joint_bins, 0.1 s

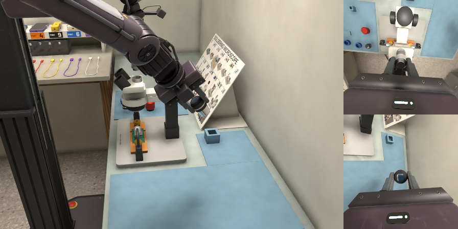R joints 86 89 -127 126 -11 -16 -172, 424 -252 278, 56 35 -75, 80 0 60, 35. L joints 98 10 -110 125 -70 -4 24, 271 6 311, 0 0 -100, 1 -100 0, 31. Torso joints 881. Base. Camera 269 -968 655, 10 86 -49, 99 -12 -1

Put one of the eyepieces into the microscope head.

128 128 128 128 128 128 128 42 127 128 127 127 129 127 127 34 128 128 128 128
